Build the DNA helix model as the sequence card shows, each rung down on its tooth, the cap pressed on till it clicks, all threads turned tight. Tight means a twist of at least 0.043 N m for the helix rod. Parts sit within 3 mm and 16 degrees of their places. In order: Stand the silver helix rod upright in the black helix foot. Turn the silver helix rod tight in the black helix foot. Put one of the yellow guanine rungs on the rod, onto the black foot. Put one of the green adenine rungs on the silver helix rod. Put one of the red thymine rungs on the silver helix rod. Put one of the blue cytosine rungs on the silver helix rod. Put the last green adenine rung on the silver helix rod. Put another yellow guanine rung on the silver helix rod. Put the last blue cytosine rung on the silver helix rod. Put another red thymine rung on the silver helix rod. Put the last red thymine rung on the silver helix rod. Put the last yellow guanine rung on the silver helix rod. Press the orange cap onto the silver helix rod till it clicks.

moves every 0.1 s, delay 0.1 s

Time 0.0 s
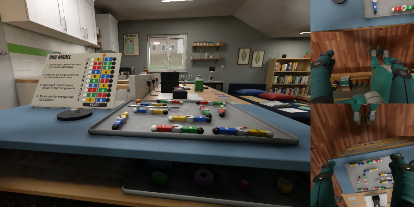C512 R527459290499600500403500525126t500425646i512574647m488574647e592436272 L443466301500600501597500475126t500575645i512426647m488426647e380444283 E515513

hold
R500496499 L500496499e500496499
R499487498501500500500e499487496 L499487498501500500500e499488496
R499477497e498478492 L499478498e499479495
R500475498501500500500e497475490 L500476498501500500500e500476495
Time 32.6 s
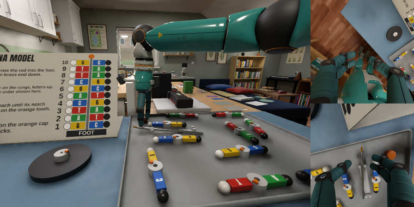C515 R484538355495600500505500600044t500466646i512529647m488525647e555481321 L413466261500600500562500578030t500524646i512477647m488477647e373438206 E476515

Rt500506500i500494500m500494500
Rt500506500i500494500m500494500
Rt500506500i500494500m500494500
Rt500506500i500494500m500494500
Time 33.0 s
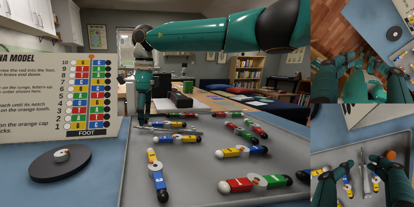C515 R484538355495600500505500600031t500473646i512522647m488518647e555481321 L413466261500600500562500578030t500524646i512477647m488477647e373438206 E476515

Rt500506500i500494500m500494500
Rt500506500i500494500m500494500
Rt500506500i500494500m500494500
Rt500506500i500494500m500494500
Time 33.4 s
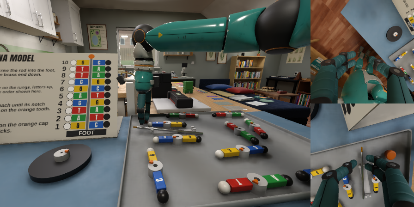C515 R484538355495600500505500600017t500480646i512516647m488512647e555481321 L413466261500600500562500578030t500524646i512477647m488477647e373438206 E476515

Rt500506500i500494500m500494500
Rt500506500i500494500
Rt500506499i500494499
Rt500506499i500495499m500499499
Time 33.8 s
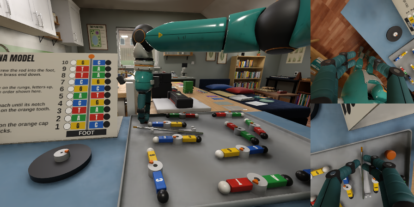C515 R484538355495600500505500600003t500487646i512509647m488505647e555481321 L413466261500600500562500578030t500524646i512477647m488477647e373438206 E476515

Rt500505500
Rt500504500i500498500
Rt500502499i500498499m500497499
Rt500509495i500491496m500491496
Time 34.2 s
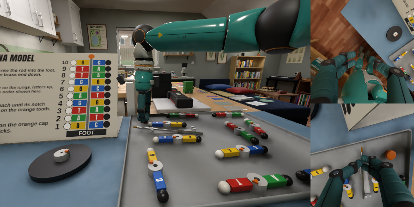C515 R484538355495600500505500600000t500493645i512505647m488504646e555481321 L413466261500600500562500578030t500524646i512477647m488477647e373438206 E476515

R503500499501500500500t500507496i500493497m500493497
R507501498502500500500t500499499i500502499m500502499
R516502498504501500500t500491501i500511501m500512501
R526502496507502500500t500488501i500514501m500514501
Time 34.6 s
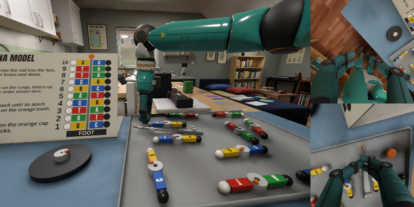C515 R486538354495600502505498600000t500493644i512503645m488503645e557481321 L413466261500600500562500578030t500524646i512477647m488477647e373438206 E476515

R532503495509502499500
R533503494509501499500
R528503495508501500500
R519502497505501500500
